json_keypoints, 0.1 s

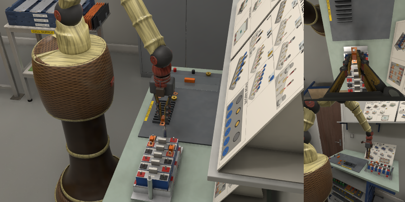R 518 -364 177, 0 1 -100, 100 -6 0, 15. Base. Camera 706 -1544 1136, -16 79 -59, 99 16 -4
{"arm": {"points": [518.0, -365.2, 296.7, 500.3, -363.2, 176.8, 535.2, -365.5, 176.7]}, "base": [0.0, 0.0, 0.000]}

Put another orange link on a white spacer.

{"arm": {"points": [499.4, -429.7, 296.7, 488.8, -429.5, 176.7, 508.8, -430.8, 176.7]}}
